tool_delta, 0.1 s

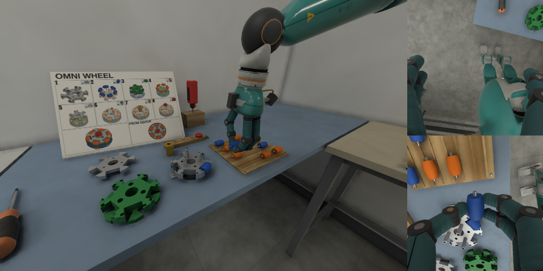R 87 175 318, -8 99 9, 39 12 -91, 17, tips 0 -18 145, 12 17 147, -12 17 147. L -346 -183 -52, 0 100 0, 77 0 64, 126, tips 0 75 145, 12 -74 147, -12 -74 147. Base. Head -40 26. Camera 270, 0 43 90, 100 0 0

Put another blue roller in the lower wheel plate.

R439497500516498522485t500511496i500491497m500492497 L501500500 B500500500
